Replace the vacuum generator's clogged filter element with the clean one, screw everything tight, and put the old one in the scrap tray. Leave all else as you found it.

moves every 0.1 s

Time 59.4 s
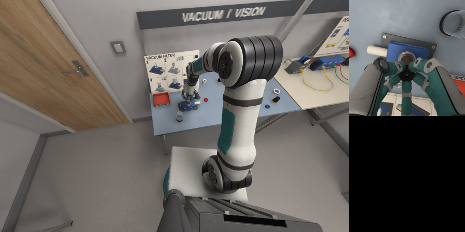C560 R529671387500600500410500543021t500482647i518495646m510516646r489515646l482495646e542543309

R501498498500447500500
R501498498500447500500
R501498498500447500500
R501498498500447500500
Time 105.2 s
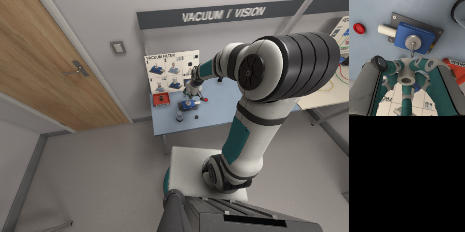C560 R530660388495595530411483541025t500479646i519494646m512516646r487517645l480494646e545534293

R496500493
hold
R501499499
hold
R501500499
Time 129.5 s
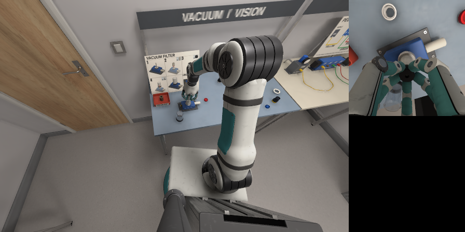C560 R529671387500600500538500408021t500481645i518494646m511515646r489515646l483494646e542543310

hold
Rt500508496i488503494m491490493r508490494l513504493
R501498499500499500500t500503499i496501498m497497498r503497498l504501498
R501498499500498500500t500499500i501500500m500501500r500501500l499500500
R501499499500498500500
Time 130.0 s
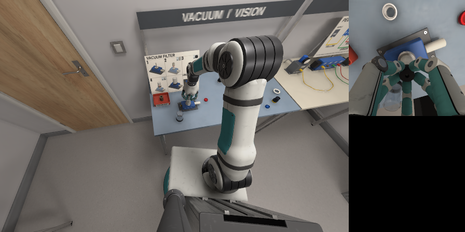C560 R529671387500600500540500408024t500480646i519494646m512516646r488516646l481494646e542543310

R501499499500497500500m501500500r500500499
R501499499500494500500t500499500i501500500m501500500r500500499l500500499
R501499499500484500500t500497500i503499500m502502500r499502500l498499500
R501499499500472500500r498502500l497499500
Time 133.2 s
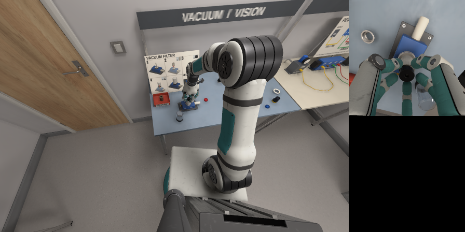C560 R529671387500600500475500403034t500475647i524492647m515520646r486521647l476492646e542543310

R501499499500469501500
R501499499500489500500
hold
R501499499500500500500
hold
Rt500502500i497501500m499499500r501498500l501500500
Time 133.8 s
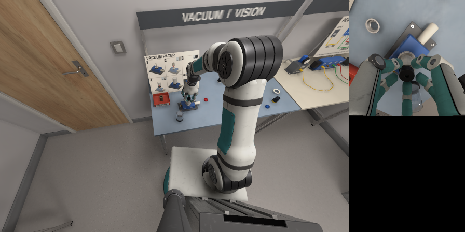C560 R529671387500600500494500400034t500475647i524492647m515520646r486521647l476492646e542543310

Rt500506500i494502500m497496500r503496500l504501500
R501499499500501500500r503495500
R501499499500502500500t500506500i494502499m497496500r503495500l504501500
R501499499500502500500t500506499i494502499m497496500r503495499l504502500
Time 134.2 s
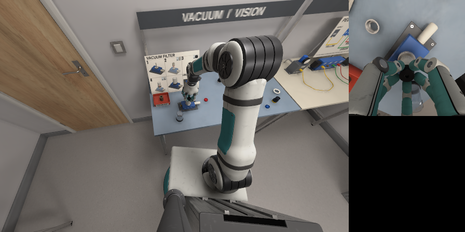C560 R529671387500600500492500400024t500480647i519494647m512516647r488517647l480493646e542543310

R500499499500503500500t500501499i499501499m497496500r500499499l504502500
R500499499500506500500m500500499l502501500
R501499499500516500500t500507497i492503496m495494496r505492496l506502497
R501499499501528500500t500513495i484505492m491489492r509487493l512503493
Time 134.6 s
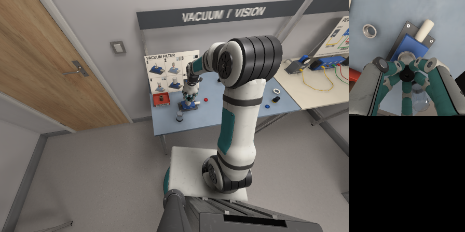C560 R529671387500600500474500403023t500481647i518494647m512515647r489516647l482494647e542543310

R501499499501540500500t500516493i480506489m487484489r512483490l517505490
R501499498500548500500t500515492r512484489
R501499498500552500500
R501499499500553500500
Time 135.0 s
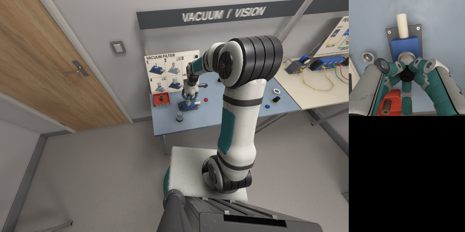C560 R529671387500600500417500444021t500482647i518495647m511515646r489515647l483494646e542543310

R500499499500553500500
R500499499500553500500
R501499499500552500500
R501499499500552500500
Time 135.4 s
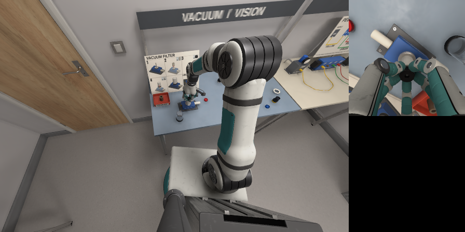C560 R529671387500600500402501519021t500482647i518495647m511515646r489515647l483494646e542543310

R500499499500553500500
R500499499501553500500
R501499499501553500500
R501499499500553500500m488486489r513486489l516504490
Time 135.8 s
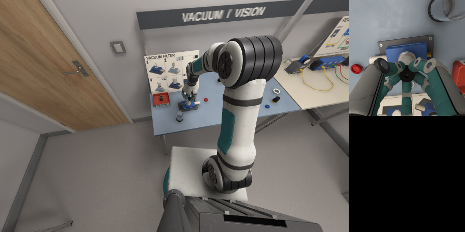C560 R529671387501600500445500583021t500482647i518495647m511515646r489515647l483494646e542543310

R501499499500553500500
R501499499500553500500
R500499499501552500500
R501499499501552500500
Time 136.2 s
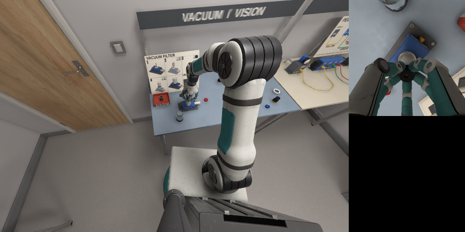C560 R529671387501600500520500598021t500482647i518495647m511515646r489516647l483494646e542543310

R501499499500553501500
R501499499500553501500
R501499499500553500500
R501499499500553500500
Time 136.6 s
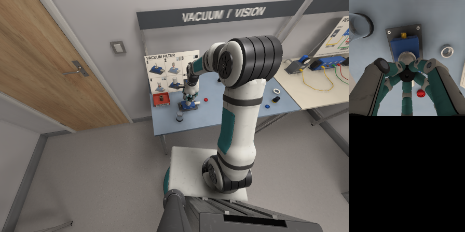C560 R529671387500600500584500555021t500482647i518495647m511515646r489516647l483494646e542543310

R501499499500553500500
R501499499500553500500
R501499499500552500500
R501499499500552500500
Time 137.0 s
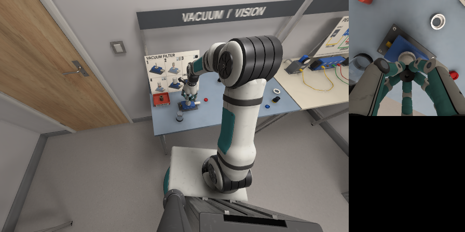C560 R529671387499600500598501480021t500482647i518495647m511515646r489515647l483494646e542543310

R501499499500553499500
R501499499500553499500
R501499499500553500500
R501499499500549500500
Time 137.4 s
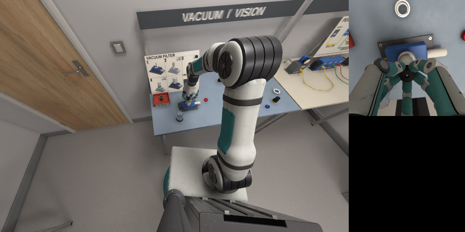C560 R529671387500600500555500416021t500482647i518495647m511515646r489516647l483494646e542543310

R501499499500531500500
hold
hold
hold
Rt500507496i490502495m494492495r506492495l508502496
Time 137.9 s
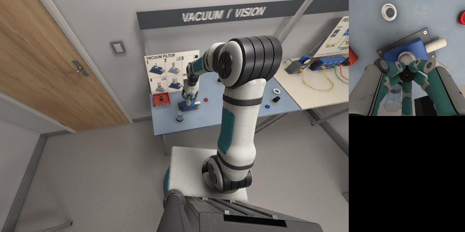C560 R529671387500600500539500408021t500482647i518495647m511515646r489516647l483494646e542543310

R501499498500499500500t500499500i499500500m500499500r500499500l501500500
Ri501500500m500501500r500501500l499500500
R501499499500498500500m500501500r500501500
R501500499500497500500t500500499i500500499m500501499l500500499
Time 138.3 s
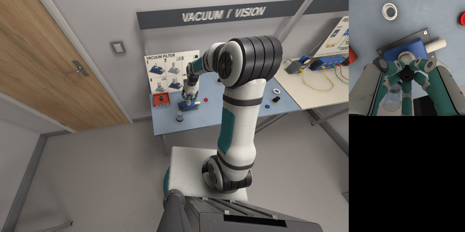C560 R529671387500600500541500409025t500480647i519494647m512516647r488517647l481494646e542543310

R501500499500494500500t500499499i501500499m501501499r500501499l499500499
R501499499500484500500t500495499i504498499m503504499r498504499l495499499
R501499499500472500500t500494500i505498500m503504500r497505499l494498500
R500499499500460501500t500496500i504498500m502503501r498503500
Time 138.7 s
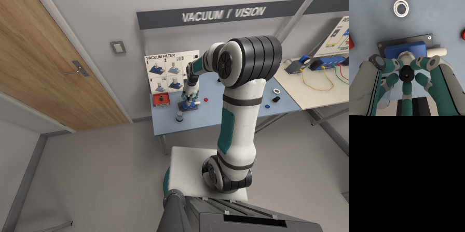C560 R529671387500600500567500426033t500475647i523493646m515520646r486520646l477492645e542543310

R500499499500452501500t500499500i501499501m500501501r499501501l498499501
R501499499500448500500t500501500l501501501
R501499499501447500500r500499500
R501499499500447501500
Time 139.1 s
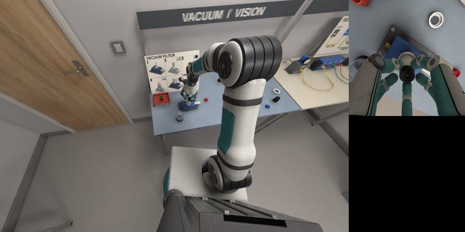C560 R528671387500600500600500494033t500475647i523492647m514520647r486520647l476493647e542543310

R501499499500447500500l501500500
R501499499500448500500
R501499499500448500500
R501499499500447500500
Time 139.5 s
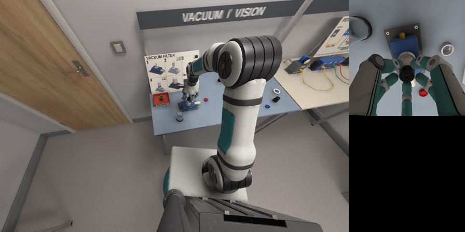C560 R529671387500600500575500566033t500475647i523492647m514520647r486520646l477492647e542543310

R501499499500447500500
R501499499500447500500
R501499499500447500500
R501499499500448500500
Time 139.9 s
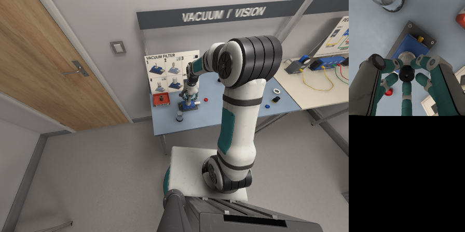C560 R529671387500600500505500600033t500475647i523492647m514520647r486520646l477492647e542543310

R501499499500448500500
R501499499499447500500
R501499499499447500500
R501499499500447500500
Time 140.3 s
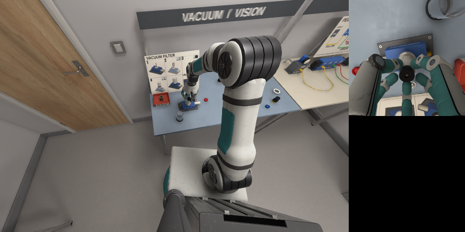C560 R529671387500600499433501574033t500475647i523492647m514520647r486520646l477492647e542544310

R501499499500448500500
R500499498500448500500
R500499499500447501500
R501499499500447501500
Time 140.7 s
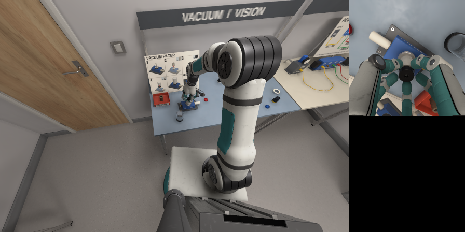C560 R529671387500600500400500505033t500475647i523492647m514520647r486520646l477492647e542543310

R502499499500447500500
R501499499500447500500
R500499499500448500500
R501499499501448500500
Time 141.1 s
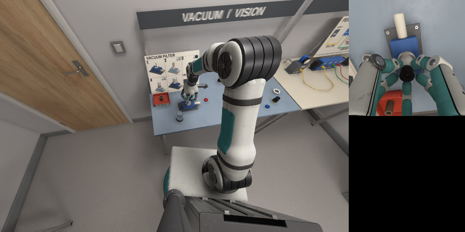C560 R529671387500600500426500433033t500475647i523492647m514520647r486520646l477492647e542544310

R501499499501447500500
R501498498500447500500
R501499499500451500500
R501499499500469500500
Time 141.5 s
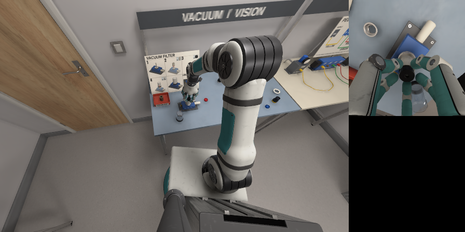C560 R529671387500600500490500401033t500475647i523492647m514520647r486520646l477492647e542543310

hold
hold
hold
Rt500504500i496502500m498497500r502498500l503501500
R501499499500501501500t500505500i494502500m497496500r503496500l505502500
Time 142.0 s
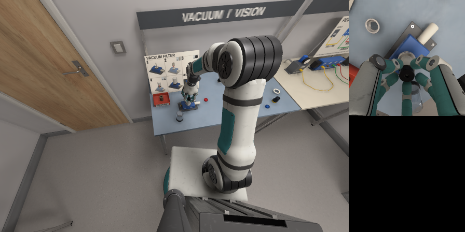C560 R529671387500600500494500400030t500477647i522493647m514519647r486519646l478493647e542543310

Rt500505500m497496500
R501499499500502500500t500505500i494502499m497495500r503496500l505502500
R501499499500503500500t500501500i499500499m497495500r503496500l505502500
R501499499500506500500t500503498i495502497m498497498r502497498l504501498
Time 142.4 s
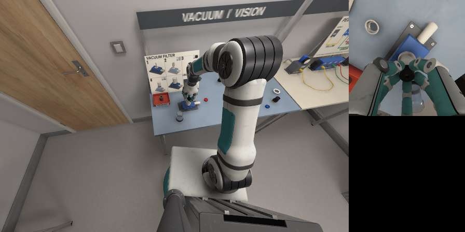C560 R529671387500600500490500401023t500480647i519494648m512516648r489516647l481494648e542543310

R501500499500516500500t500508496i488504494m494492494r505492495l510503494
R501500499500528500500t500512493i482506490m490487490r509487491l516505490
R501499499500540500500t500510495i486505493m492490493r507490493l513503493
R501499499500549500500i485504492m491489493r507489493l513503493
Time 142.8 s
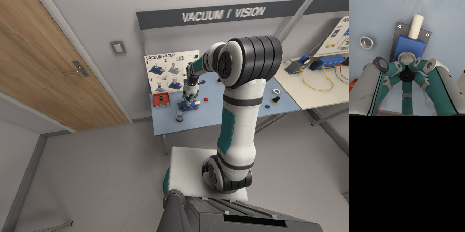C560 R529671387500600500445500416021t500481646i518495647m511515646r489516646l482494646e542543310

R500499499500552500500t500511495i484505492m490488492r508487492l515504492
R501499499500553500500t500512494i482505490m489486490r509486491l516505490
R501499499500553500500t500513493i481505489r510486490l517505489
R501499499500553500500m489485490l517505490
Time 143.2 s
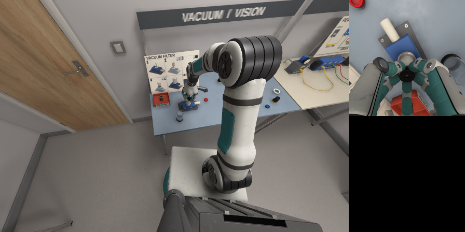C560 R529672387500600500402500480021t500482646i518495647m511515646r489515646l483494646e542543310

R501499499500552500500
R501498499500552500500
R501498499500553500500
R501499499500553500500
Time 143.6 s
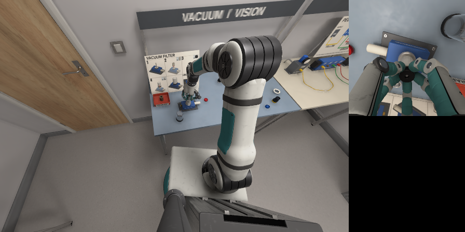C560 R529672387500600500417500555021t500482646i518495647m511515646r489516646l483494646e542543310

R501499499500553500500
R501499499500553500500
R501499499500553500500
R501499499500553500500
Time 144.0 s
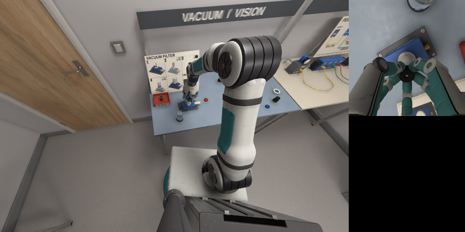C560 R529672387500600499481501598021t500482646i518495647m511515646r489516646l483494646e542544310

R501499499501552500500
R501499499501552500500
R501499499500553500500
R501499499500553500500
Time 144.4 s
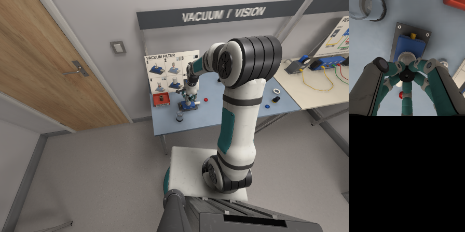C560 R529672387500600500556500583021t500482646i518495647m511515646r489515646l483494646e542544310

R501499499500553500500
R501499499500553500500
R501499499500553500500
R501499499500552500500r509485490
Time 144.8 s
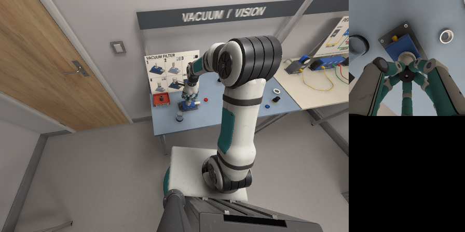C560 R529672387500600500598500519021t500482646i518495647m511515646r489515646l483494646e542544310

R501499499500552500500
R501499499500553500500
R501499499500553500500
R500499499500553500500
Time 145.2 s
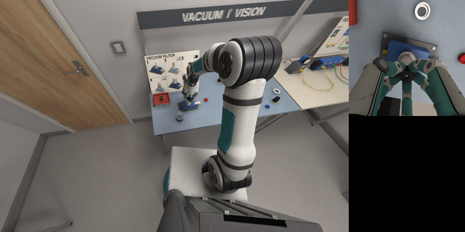C560 R529672387500600500583500444021t500482646i517495647m511515646r489515646l483494646e542544310

R500499499500553500500
R501499499500549500500i481504489
R501499499500531500500
hold
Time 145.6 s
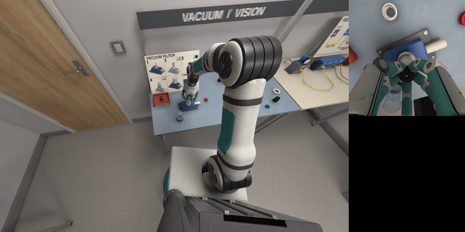C560 R529672387500600500539500408021t500482646i517495647m511515646r489515646l483494646e542543310

hold
hold
Rt500506497i490502496m494493496r505492496l509503496
R500499499500499500500t500499500i499500500m500499500r500499500l501500500
Ri501500500m501500500r500501500l499500500
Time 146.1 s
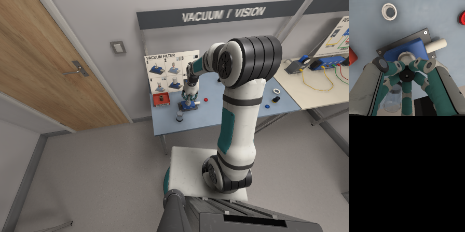C560 R529672387500600500540500408023t500480647i519494647m511516647r488516647l482494647e542543310

R501499499500498500500m500500499r500501500
R501499499500497500500t500500499i500500499m500500499r500500499l499500499
R501499499500494500500t500499499i501499499m500501499r499501499
R501499499500484500500t500496499i503498499m502503499r498503499l497499499
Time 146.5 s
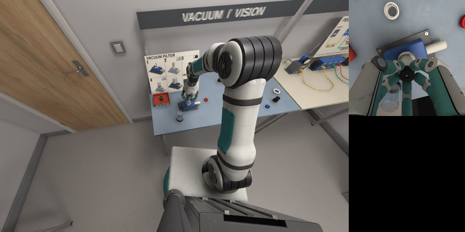C560 R529672387500600500547500412026t500479646i520494647m512517646r488517646l480494646e542543310

R501499499500472500500t500496500i503498500m503503500r498503500l497499500
R501499498500460500500t500498500m502502500r499502500
R501499498500451500500t500499501
R501499499500448501500i501500500
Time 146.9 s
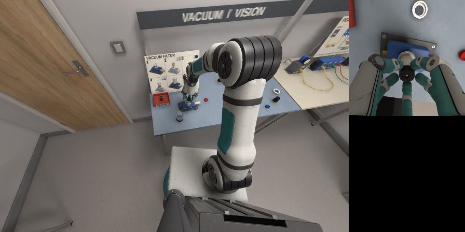C560 R529672387500600500590500456032t500476646i523493647m514519646r486519646l478493646e542543310

R501499499500447501500r499500501
R501499499500447500500
R501499499500447500500
R500499499500447500500
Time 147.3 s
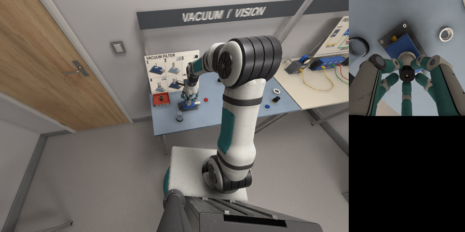C560 R529672387500600500594500533032t500476647i523493647m514519646r485520647l478493646e542543310

R501499499500447500500
R501499499500447500500
R501499499500447501500
R501499499500447501500
